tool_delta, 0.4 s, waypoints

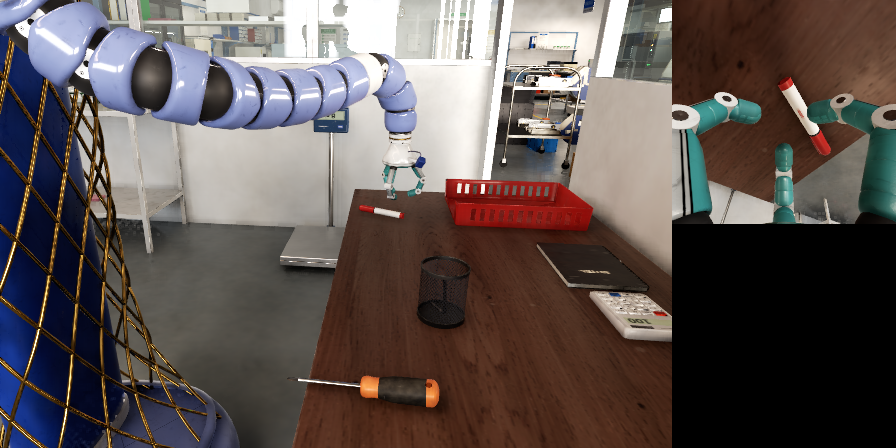R 177 367 1217, 4 100 3, -100 4 2, 46, tips 0 -31 132, 27 16 133, -27 15 133. Camera 427, 0 35 94, 100 -1 0

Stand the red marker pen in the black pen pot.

R501502555500499500501t500500500i500500500m500501500
